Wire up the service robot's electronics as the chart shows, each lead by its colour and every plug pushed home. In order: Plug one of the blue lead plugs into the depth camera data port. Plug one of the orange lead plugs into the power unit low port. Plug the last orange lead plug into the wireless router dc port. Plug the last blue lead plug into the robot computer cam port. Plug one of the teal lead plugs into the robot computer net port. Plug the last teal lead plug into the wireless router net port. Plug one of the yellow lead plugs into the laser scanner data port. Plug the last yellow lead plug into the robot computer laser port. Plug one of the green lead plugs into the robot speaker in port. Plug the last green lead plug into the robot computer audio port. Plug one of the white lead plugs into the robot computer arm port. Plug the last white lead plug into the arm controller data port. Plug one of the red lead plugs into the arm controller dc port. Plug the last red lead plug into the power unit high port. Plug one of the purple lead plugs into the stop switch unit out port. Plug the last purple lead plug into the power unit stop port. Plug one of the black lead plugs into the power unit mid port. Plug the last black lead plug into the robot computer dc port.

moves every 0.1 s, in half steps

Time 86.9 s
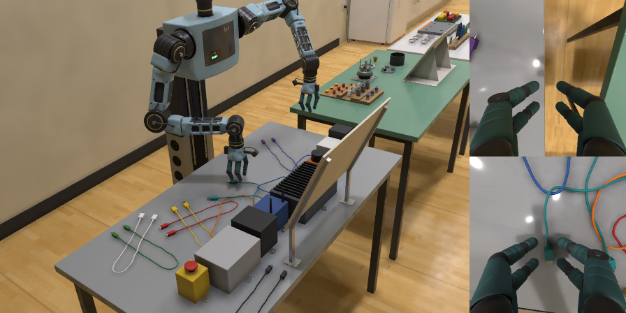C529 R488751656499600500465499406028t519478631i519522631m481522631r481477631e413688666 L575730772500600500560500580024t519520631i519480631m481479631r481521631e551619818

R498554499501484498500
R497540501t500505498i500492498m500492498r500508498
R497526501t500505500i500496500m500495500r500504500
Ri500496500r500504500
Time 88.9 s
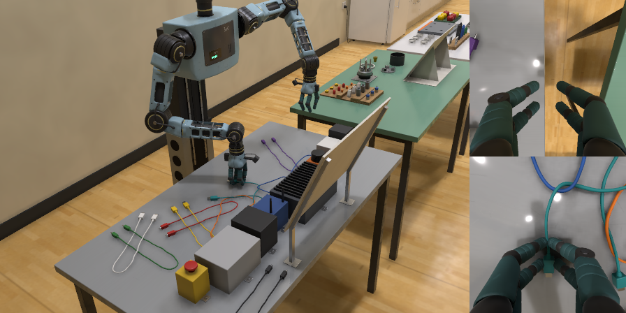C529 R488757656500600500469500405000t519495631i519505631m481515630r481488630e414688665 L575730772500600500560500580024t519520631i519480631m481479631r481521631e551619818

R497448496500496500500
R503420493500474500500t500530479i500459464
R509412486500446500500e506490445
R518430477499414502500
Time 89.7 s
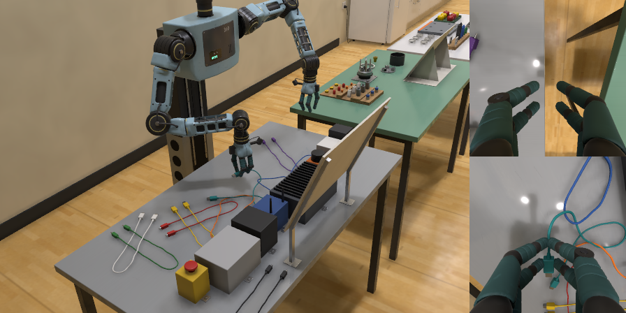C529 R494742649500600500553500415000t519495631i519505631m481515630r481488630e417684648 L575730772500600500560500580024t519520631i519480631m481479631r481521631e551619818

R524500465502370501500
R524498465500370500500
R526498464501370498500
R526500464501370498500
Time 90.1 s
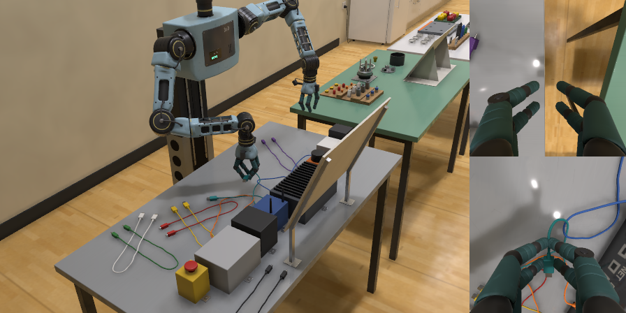C529 R499742643500600499597500474000t519496631i519505631m481515630r481488630e422679638 L575730772500600500560500580024t519520631i519480631m481479631r481521631e551619818

R526500464500370500500
R526500464500370500500
R528502465500372500500
R538512458500378500500
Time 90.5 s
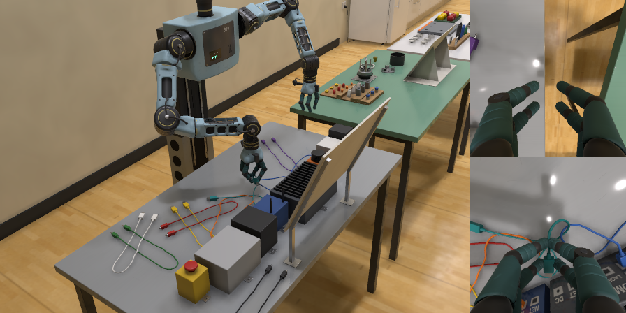C529 R504742638500600499589500546000t519496631i519505631m481515630r481488630e428674630 L575730772500600500560500580024t519520631i519480631m481479631r481521631e551619818

R545524453500390500500
R549534453500422500500
R546538460501454498500
R531528473
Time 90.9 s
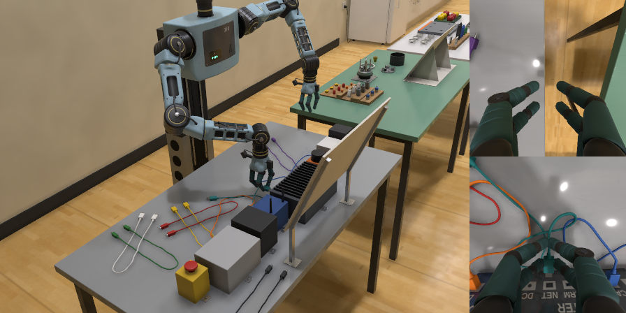C529 R512748630500600500561500579000t519496631i519505631m481515630r481488630e437672629 L575730772500600500560500580024t519520631i519480631m481479631r481521631e552619818

R516514485
hold
R498500499498500499500
hold
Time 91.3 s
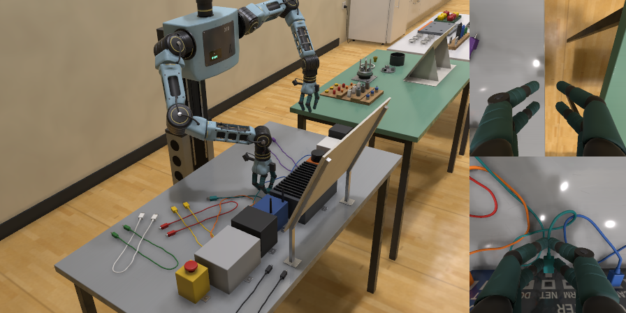C529 R513749629500600500560500580000t519496631i519505631m481515630r481488630e439672629 L575730772500600500560500580024t519520631i519480631m481479631r481521631e552618818

hold
hold
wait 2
R505498494495500497500
R511498490492500498500
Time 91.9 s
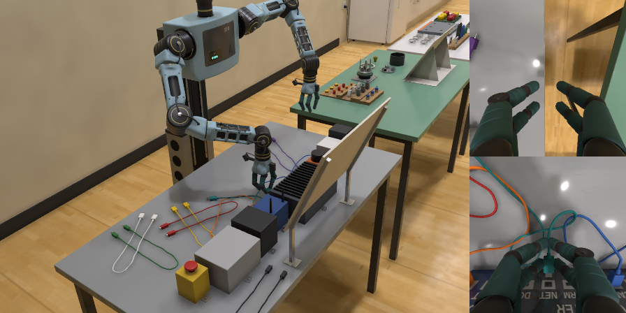C529 R513749629501600499560500580000t519496631i519505631m481515630r481488630e439673629 L575730772500600500560500580024t519520631i519480631m481479631r481521631e552619818

R516498485492500498500
R518498486
R515500487
R512500488
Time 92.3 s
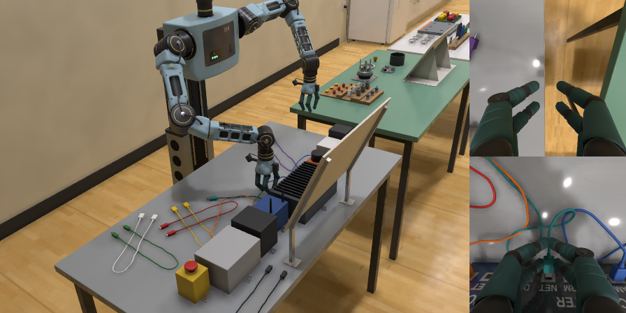C529 R516749627501600496560503580000t519496631i519505631m481515630r481488630e442672630 L575730772500600500560500580024t519520631i519480631m481479631r481521631e552619818

R510500489
R509498491
hold
R504498495
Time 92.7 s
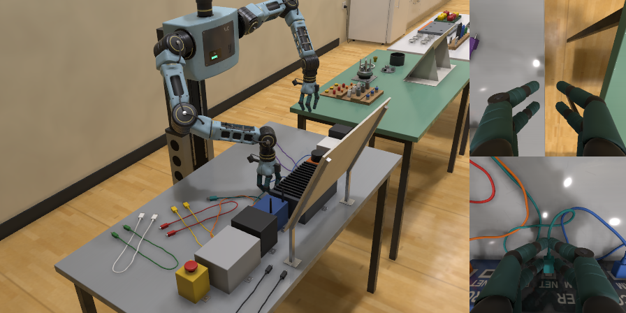C529 R518749625501600496560503580000t519496631i519505631m481515630r481488630e444672630 L575730772500600500560500580024t519520631i519480631m481479631r481521631e552619818

hold
hold
hold
hold
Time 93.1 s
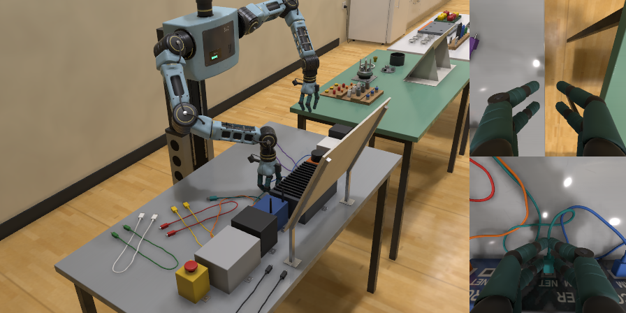C529 R518749625501600496560503580000t519496631i519505631m481515630r481488630e444672630 L575730772500600500560500580024t519520631i519480631m481479631r481521631e551619818

R503500495
R506500492
R511500490
R515498487
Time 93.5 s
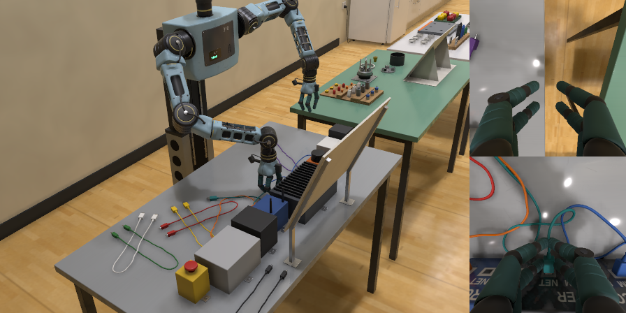C529 R519749625501600496560503580000t519496631i519505631m481515630r481488630e445672630 L575730773500600500560500580024t519520631i519480631m481479631r481521631e551619818

R516498485
hold
R502498496
R491498505
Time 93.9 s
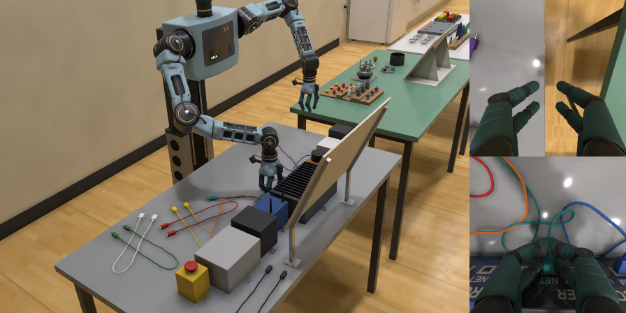C529 R520749624501600496560503580000t519496631i519505631m481515630r481488630e446672631 L575730773500600500560500580024t519520631i519480631m481479631r481521631e551619818

R491498505
hold
hold
hold
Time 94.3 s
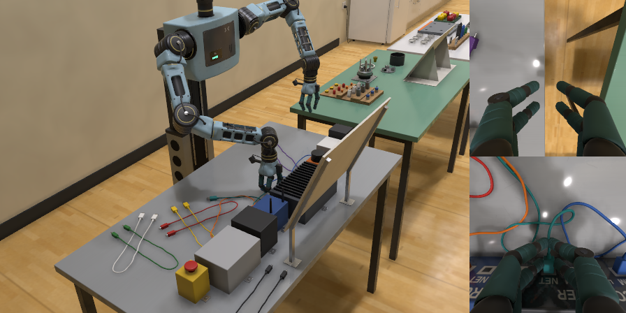C529 R519749624501600495560503580000t519496631i519505631m481515630r481488630e445672630 L575730772500600500560500580024t519520631i519480631m481479631r481521631e552618818

Rt500529479i500460465m500458470
R496498503t500520487i500470477m500467480r500532479
R497498501t500500497i500494494m500488495r500510495
Rt500485500i500514500m500504500r500493500
Rt500483501i500517501m500507501r500490501
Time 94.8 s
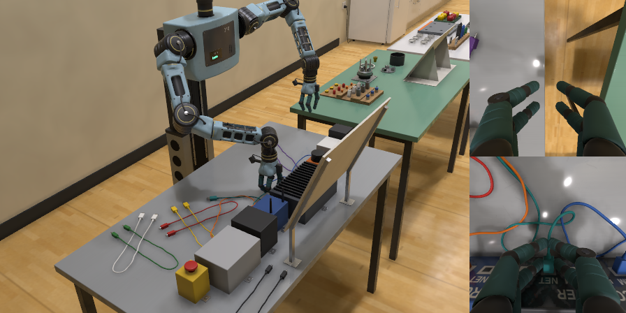C529 R519749624501600495560503580000t519492630i519508630m481516631r481486630e445672630 L575730772500600500560500580024t519520631i519480631m481479631r481521631e552618818

R496492500t500483501i500518501m500507500r500490500
R493472501504502502500t500493501i500510501r500494501
R485450504508510502500t500499500i500503500m500502500r500498500
R461448508509540500500i500499500r500501500
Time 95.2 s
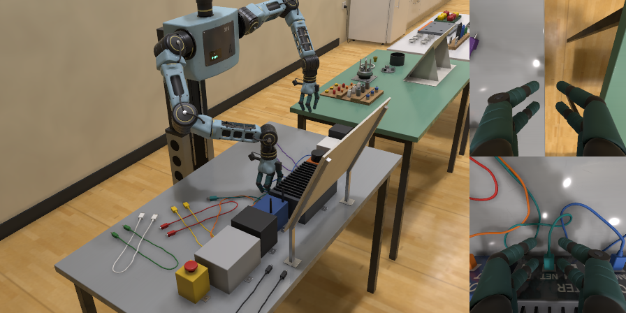C529 R518745625501600497561502579030t519477631i519523631m481522631r481477631e444671629 L575730772500600500560500580024t519520631i519480631m481479631r481521631e552618818

R435460511506576501500i500498500m500498500r500502500
R417480511504604500500i500499500m500499500r500501500
R409494509502618501500
R409502509502624501500m500501500
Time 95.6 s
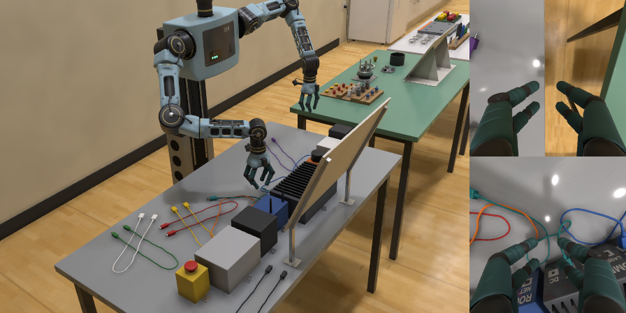C529 R507740626501600500592500540028t519478631i519522631m481521631r481479631e431672628 L575730772500600500560500580024t519520631i519480631m481479631r481521631e552618818

R407506509502624501500
R409508509502624501500
R407508509500624500500e416494517
R409506509500624500500
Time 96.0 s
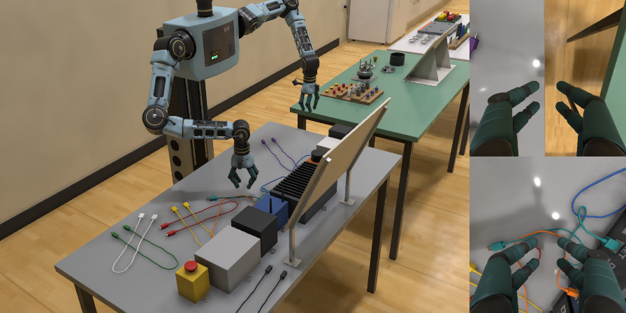C529 R492741628500600500595500470028t519478631i519522631m481522631r481479631e417673631 L575730772500600500560500580024t519520631i519480631m481479631r481521631e551619818

R409506509500624500500
R411506510502622501500
R413506509502618501500
R425506508501602503500
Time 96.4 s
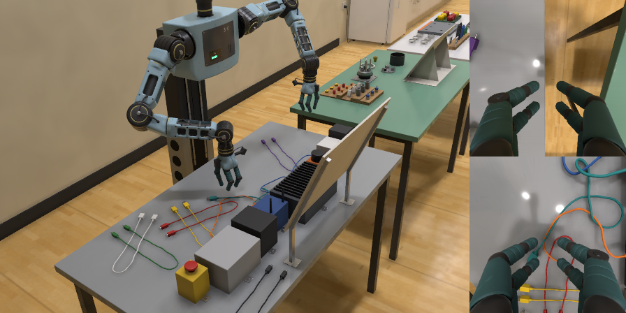C529 R478742629501600500553500415028t519478631i519522631m481522631r481479631e403670635 L575730772500600500560500580024t519520631i519480631m481479631r481521631e551619818

R440504505499580502500
R463504502499550502500
R481502502
hold
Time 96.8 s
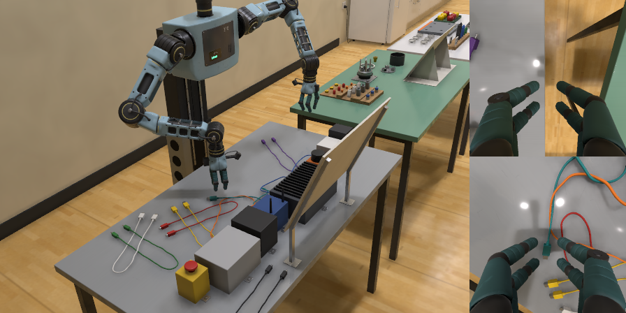C529 R470743630500600500520500402028t519478631i519522631m481522631r481479631e397669639 L575730772500600500560500580024t519520631i519480631m481479631r481521631e551619818

hold
hold
hold
hold
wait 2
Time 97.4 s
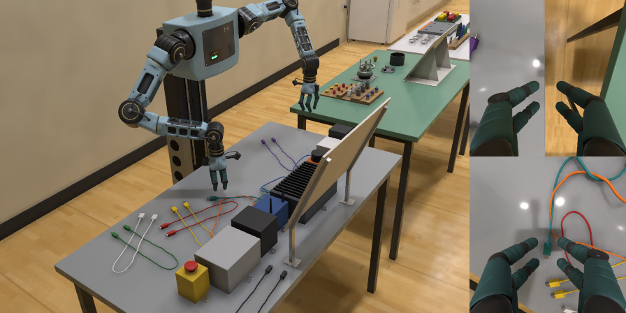C529 R470743630500600500519500402028t519478631i519522631m481522631r481479631e397669639 L575730772500600500560500580024t519520631i519480631m481479631r481521631e551619818

R492526498501514489500
R488552497502526481500
R488570497503526479500
R492570498501516485500
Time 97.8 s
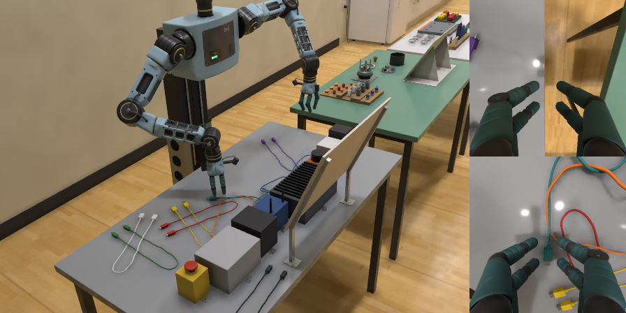C529 R469750630507600501509501400028t519478631i519522631m481522631r481479631e394670642 L575730772500600500560500580024t519520631i519480631m481479631r481521631e551619818

R496554498t500505499i500492498m500493498r500508498
R498534499t500505500i500495500m500496500r500505500
Rm500496500
R497506501t500504501i500497501m500497501r500503501
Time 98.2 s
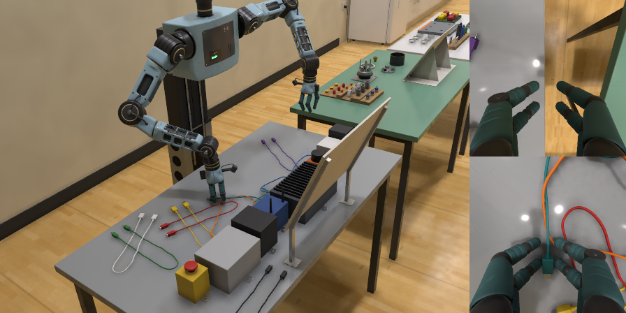C529 R469757629510599501506500400018t519482631i519517631m481518630r481483630e395672645 L575730772500600500560500580024t519520631i519480631m481479631r481521631e551619818

Rt500504501i500496501m500497501r500503501
Rt500505500i500496500m500496500r500504500
Rt500506500i500495500m500495500r500505500
Rt500506500i500494500m500500499r500501500
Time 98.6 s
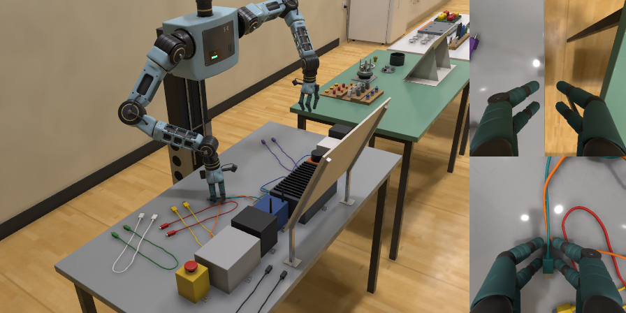C529 R469756630510599501506500400011t519487631i519514631m481517631r481484631e395672645 L575730773500600500560500580024t519520631i519480631m481479631r481521631e551619818

Rt500506500m500501500
Rt500506500i500495500
Ri500495500
Rt500506500i500494500
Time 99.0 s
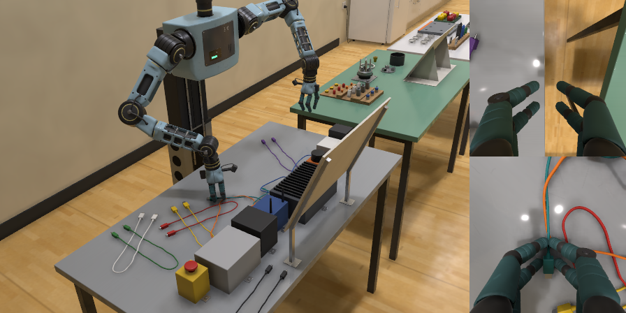C529 R469756630510599501506500400000t519494632i519509632m481517631r481485631e395672645 L575730772500600500560500580024t519520631i519480631m481479631r481521631e551619818

Rt500506499i500494499
Ri500492499
Rt500510495i500485493m500489496r500511496
Rt500522487i500469480m500471486r500529485
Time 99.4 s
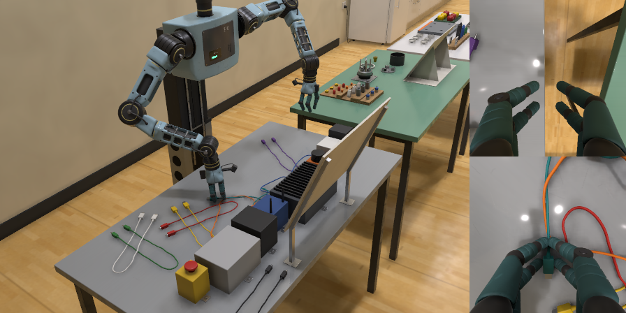C529 R469756630511599501506500400000t519495633i519508633m481517631r481485631e395672645 L575730772500600500560500580024t519520631i519480631m481479631r481521631e551619818

Rt500531477i500457463m500459472r500541471
R497498501t500532476i500456460m500458469r500542468
R497474501500500504500
R500446500499496511500
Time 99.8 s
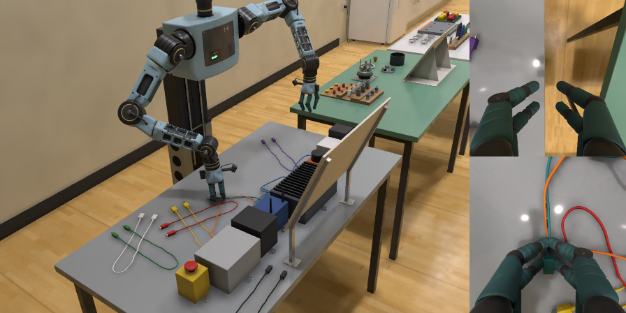C529 R469756629510599501506500400000t519497631i519506632m481515630r481487630e395672644 L575730772500600500560500580024t519520631i519480631m481479631r481521631e551619818

R507422495497474516500
R518414486497444516500
R526434479496412513500
R531460473497390510500
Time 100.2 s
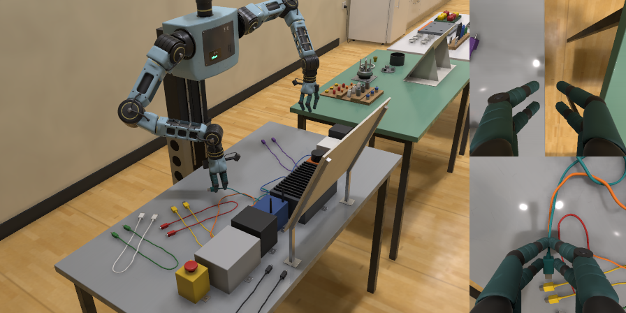C529 R471743628502600500531499405000t519497631i519506632m481515630r481488630e397668637 L575730772500600500560500580024t519520631i519480631m481479631r481521631e551619818

R534482470499376506500
R535494468501372503500
R535498468500370500500
R535498468500370500500
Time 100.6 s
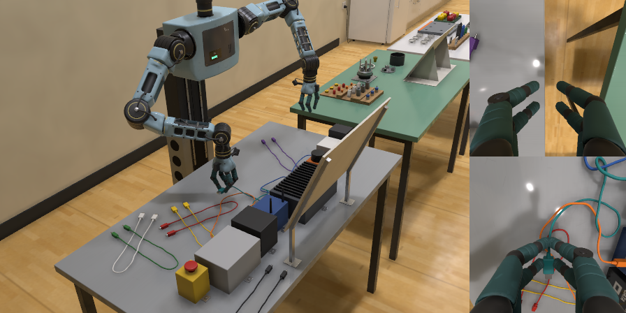C529 R477742623499600500586500449000t519497631i519506632m481515630r481488630e404666630 L575730772500600500560500580024t519520631i519480631m481479631r481521631e551619818

R535498468498370499500
R537500469498370499500
R537502469498370499500
R538504467500372500500
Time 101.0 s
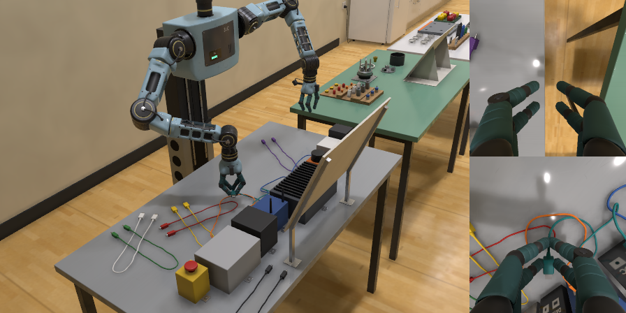C529 R484742617500600499598500521000t519498631i519506632m481515630r481488630e411665626 L575730772500600500560500580024t519520631i519480631m481479631r481521631e551619818

R546512460500378500500
R553524454498392499500
R556534454499422497500
R550536462499456497500
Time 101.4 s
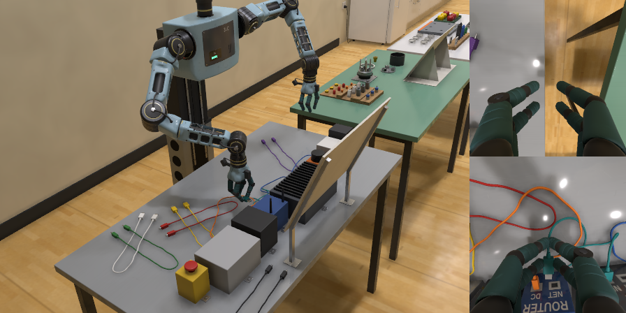C529 R492745610501600499567500574000t519498631i519506632m481515630r481488630e420666624 L575730772500600500560500580024t519520631i519480631m481479631r481521631e551619818

R534528474498480499500
hold
R504504497498498499500
hold
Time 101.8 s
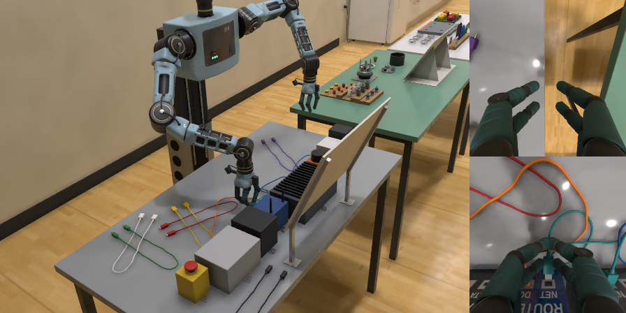C529 R497749607501600499560500580000t519498631i519506632m481515630r481488630e426668624 L575730772500600500560500580024t519520631i519480631m481479631r481521631e551619818

hold
hold
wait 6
R498500499
hold
